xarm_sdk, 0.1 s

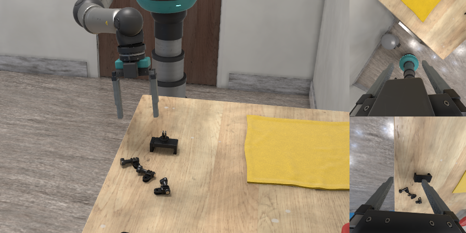R 494 -454 964, 24 -5 -97, 69 72 13, 80. L 400 -15 1182, 0 0 -100, 0 -100 0, 80. Camera 1574 -1158 1665, -70 53 -48, 60 80 2
right.set_servo_cartesian([493.6, -454.3, 964.5, 172.5, 11.8, 134.7])
right.set_gripper_position(850)
left.set_servo_cartesian([400.3, -15.5, 1181.8, -180.0, -0.1, 0.0])
left.set_gripper_position(850)

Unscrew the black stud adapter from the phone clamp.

right.set_servo_cartesian([526.9, -434.7, 961.4, 176.3, 14.5, 134.6])
left.set_servo_cartesian([400.5, -15.3, 1181.5, -180.0, 0.0, 0.0])
